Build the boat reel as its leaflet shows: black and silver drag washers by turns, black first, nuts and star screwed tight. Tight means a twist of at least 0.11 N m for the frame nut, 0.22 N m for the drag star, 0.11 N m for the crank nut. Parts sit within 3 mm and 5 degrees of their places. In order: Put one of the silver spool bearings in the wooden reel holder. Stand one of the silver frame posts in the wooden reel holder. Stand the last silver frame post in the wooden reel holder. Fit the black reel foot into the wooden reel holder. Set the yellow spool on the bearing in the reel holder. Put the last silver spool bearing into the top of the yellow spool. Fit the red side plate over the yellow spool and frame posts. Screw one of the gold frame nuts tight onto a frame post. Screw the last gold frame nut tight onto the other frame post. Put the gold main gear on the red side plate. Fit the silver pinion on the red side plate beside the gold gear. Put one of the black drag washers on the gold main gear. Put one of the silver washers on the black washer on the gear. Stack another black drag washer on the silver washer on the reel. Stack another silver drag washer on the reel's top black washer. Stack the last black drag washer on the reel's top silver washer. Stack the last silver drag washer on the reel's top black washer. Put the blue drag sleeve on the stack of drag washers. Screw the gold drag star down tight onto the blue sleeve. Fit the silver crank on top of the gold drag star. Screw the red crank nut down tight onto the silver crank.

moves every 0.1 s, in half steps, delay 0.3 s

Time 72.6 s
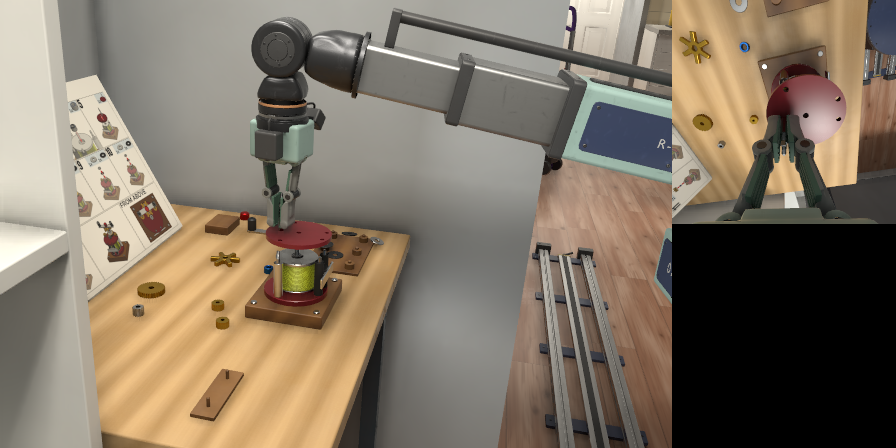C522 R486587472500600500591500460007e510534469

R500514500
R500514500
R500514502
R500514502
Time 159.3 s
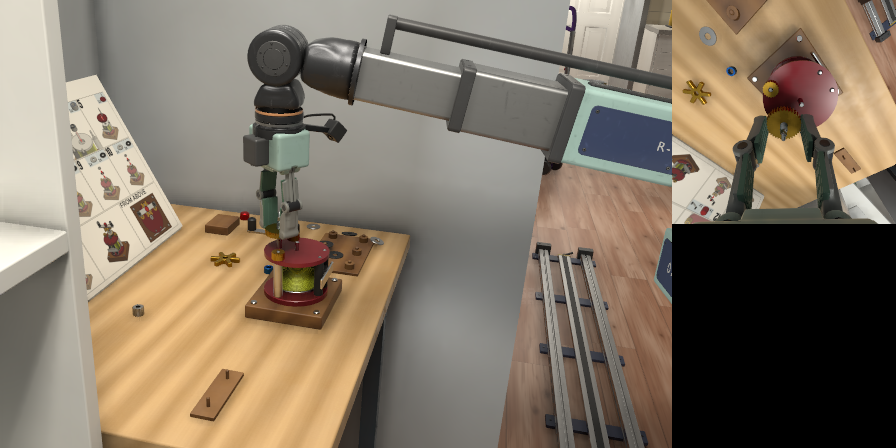C522 R485590472501600501562500422036e509536469

R500512500
R500512500
R500514500
R500512500
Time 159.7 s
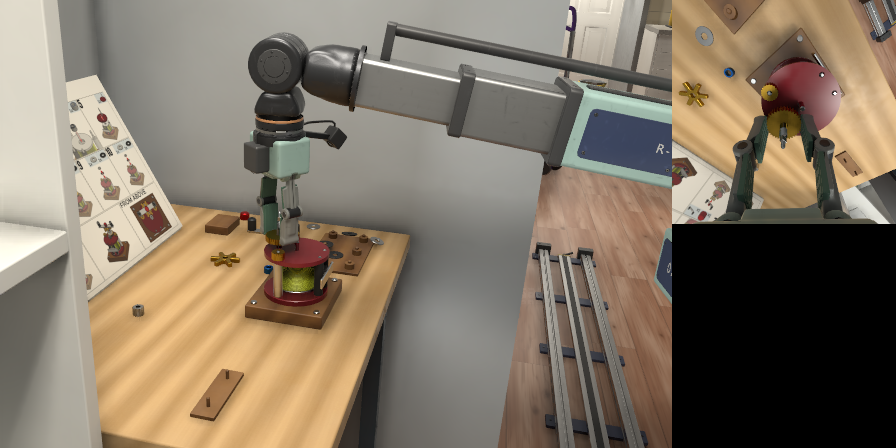C522 R485592472500600501562500422036e509538469

R500510500
R500506500
hold
hold
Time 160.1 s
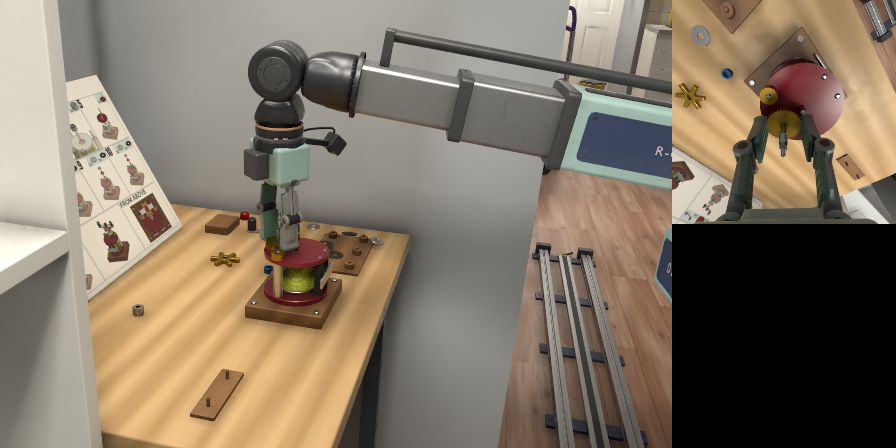C522 R485594472501600501562500422036e509540469

R500502500500500500514
R500502500500500500507
hold
hold
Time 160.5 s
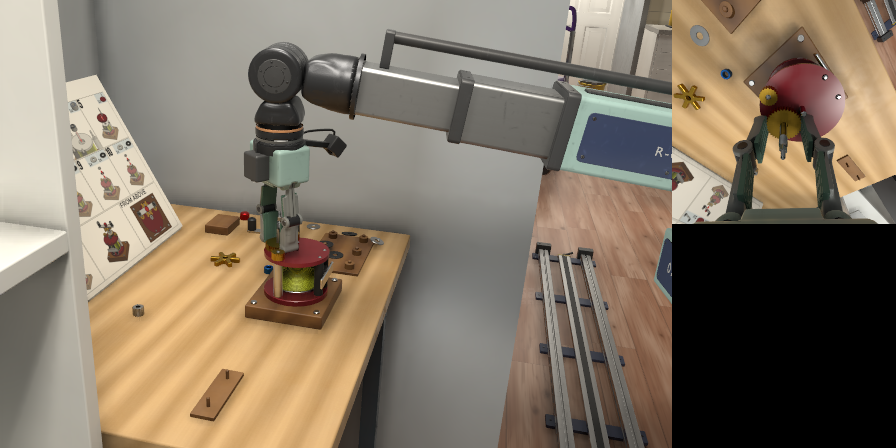C522 R485595472500600500562500422036e509541469

R500496500
R500478500
R500456498
R500436498
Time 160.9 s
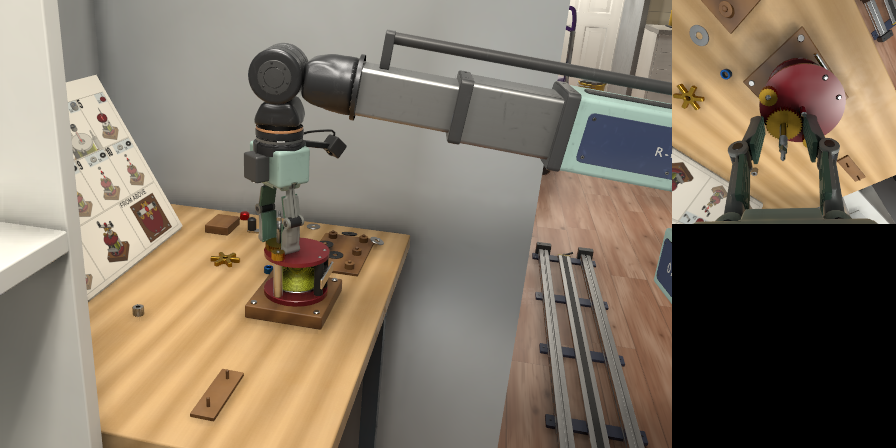C522 R485595472500600500562500422043e509541469

R496430497
R469462491
R438504481
R409540474
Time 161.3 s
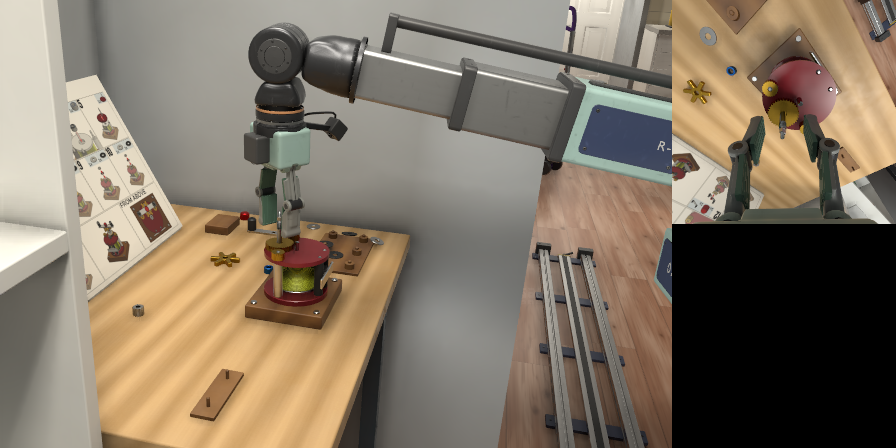C522 R485587472500600500562500422043e509535469

R399554472498500500483
R397558472
R397564474
R397564472500500502500
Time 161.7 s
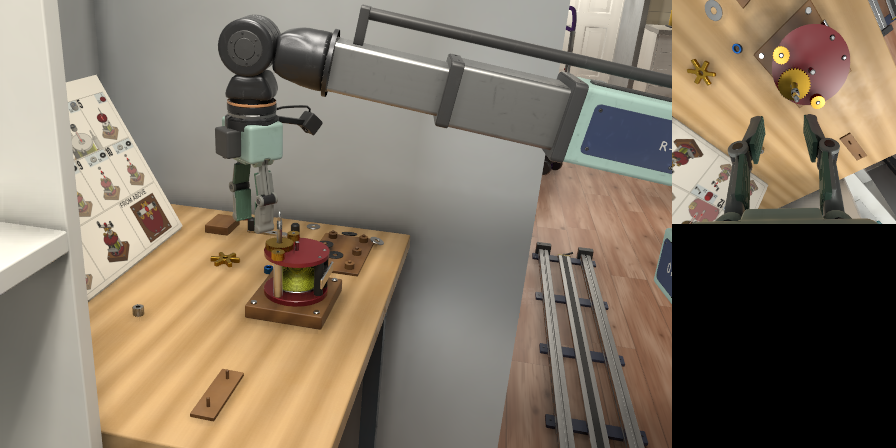C522 R472589468501600500562500422043e496535466

R399564472
R403562473
R411558474
R428548480
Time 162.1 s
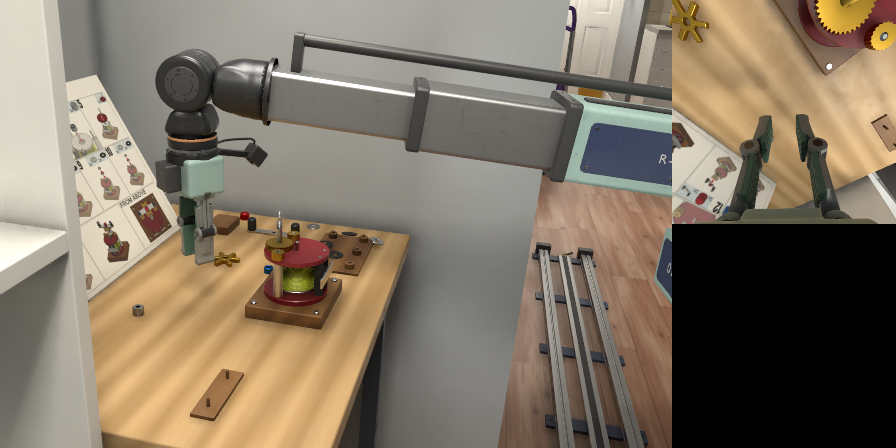C522 R456599464501600500562499422026e482542463

R448536483
R471520491
hold
hold
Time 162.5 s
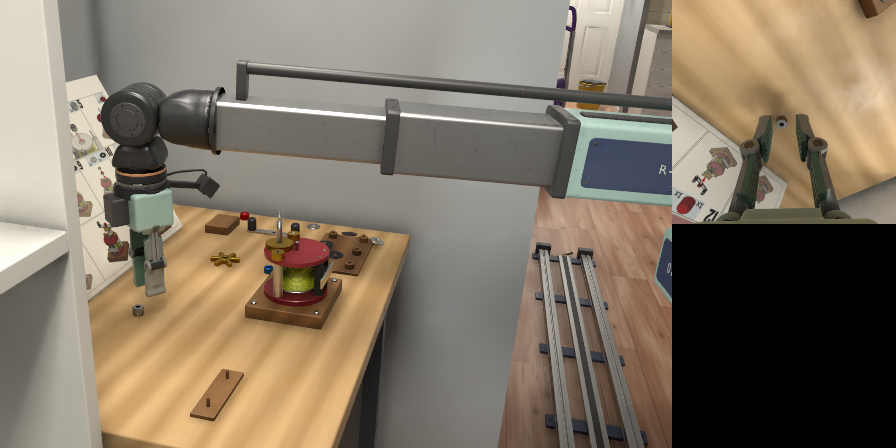C522 R441609460500600500562500422026e467551460

hold
R500506498
R501512496
R501518496
R501520496
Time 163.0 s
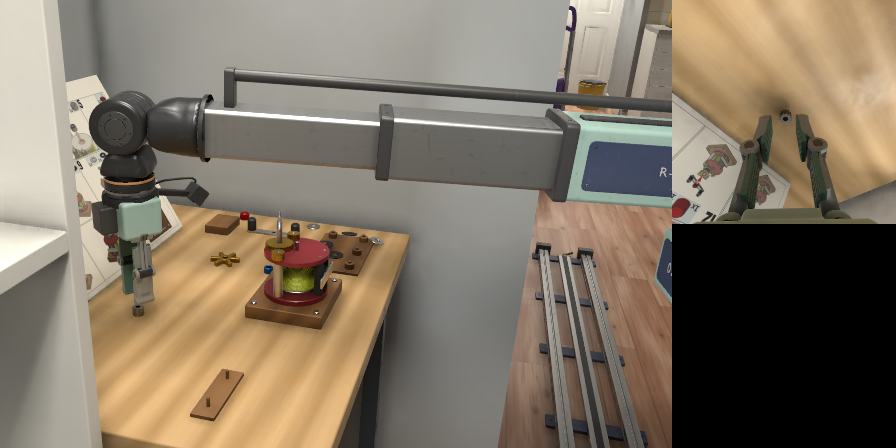C522 R438610459500600500562500422026e463554459

R500516498
R500512500
hold
hold
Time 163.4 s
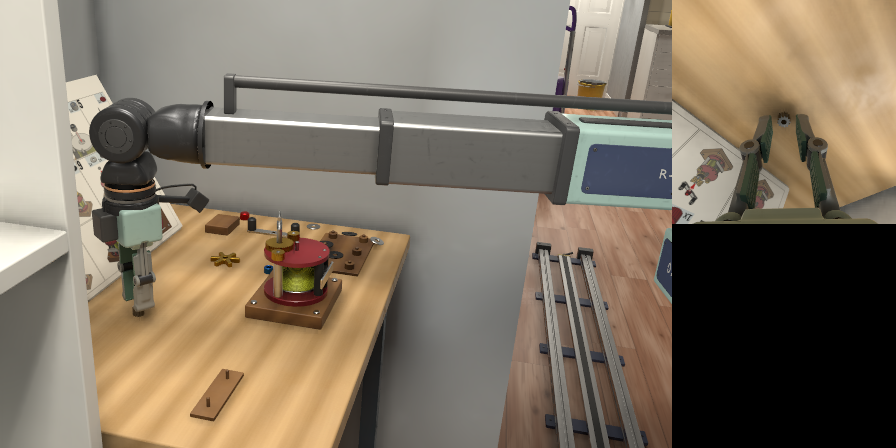C522 R438613459500600500562500422026e463556458

R500500500500500500483
R500500500
hold
hold
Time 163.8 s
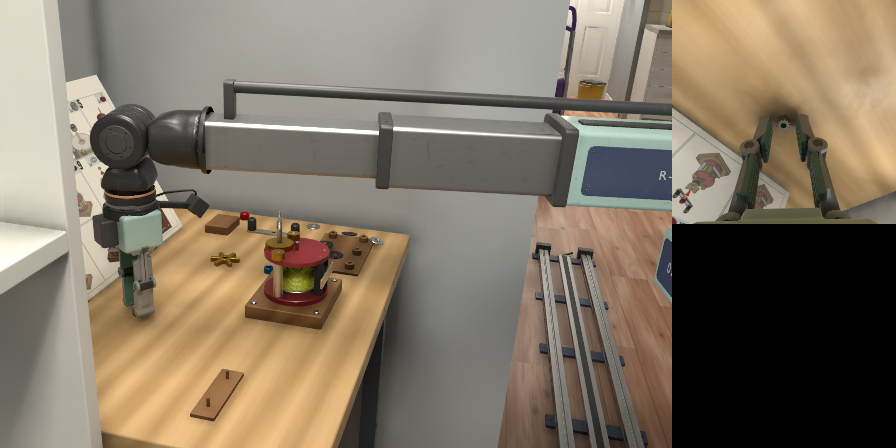C522 R438614459500600500562500422026e463557458

hold
hold
R500502500
R506486501
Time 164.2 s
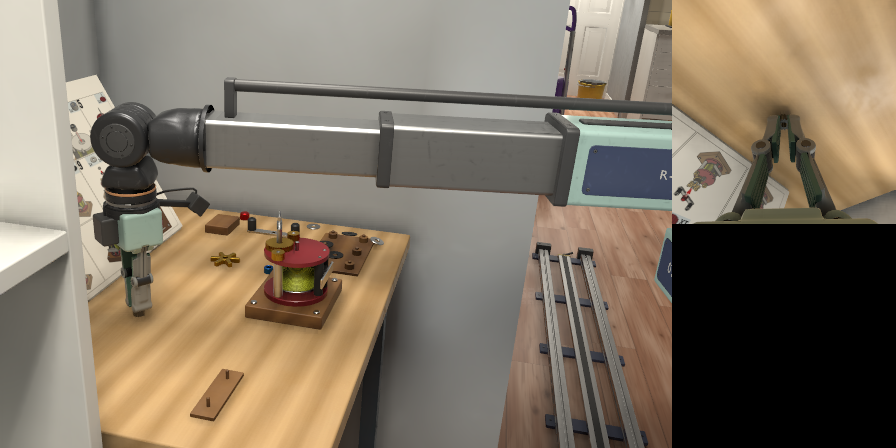C522 R438614459500600500562500422008e463557458

R514464502
R534434506500502500500
R551414511
R568406516500504500500
R580406520500504500500
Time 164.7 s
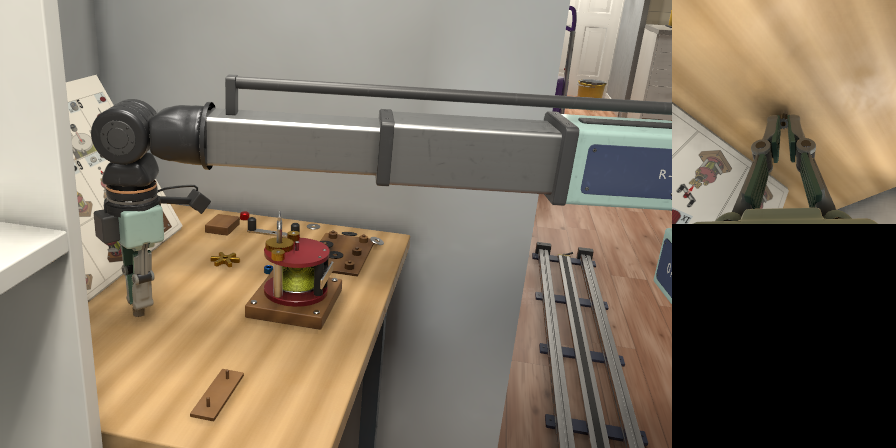C522 R439612459500600500562500422009e464555458

R590412520500506500500
R598418521500506500500
R605428524500506500500
R609436525500506500500
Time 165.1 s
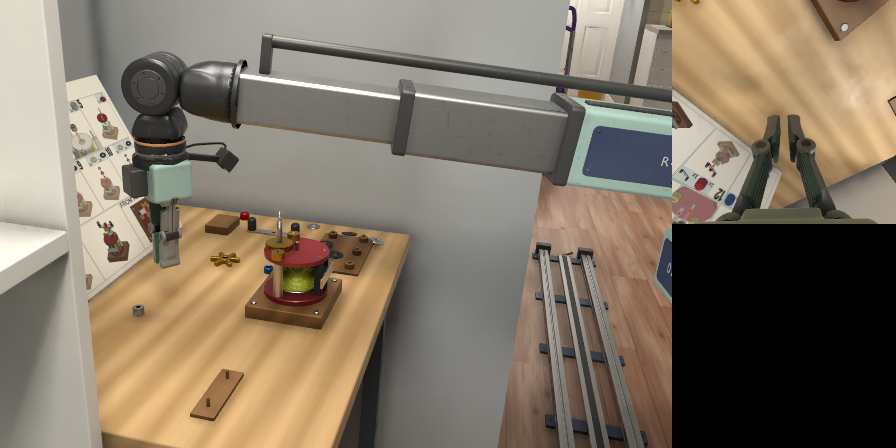C522 R450596461500600500561500421009e475541460

R615448526500508498500
R617458526500508498500
R621478529500508498500
R612498532500508500500
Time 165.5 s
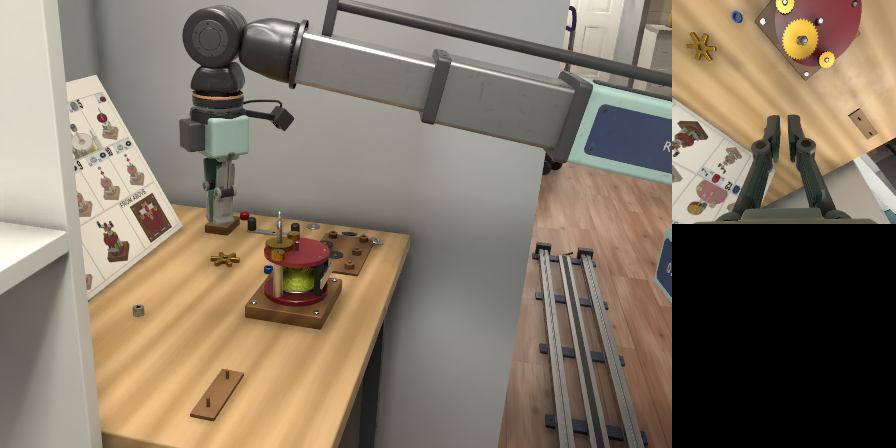C522 R468582465499600500558500418009e493530464

R575534521500506500500
R533564510500506500500
R498568502
R486550498
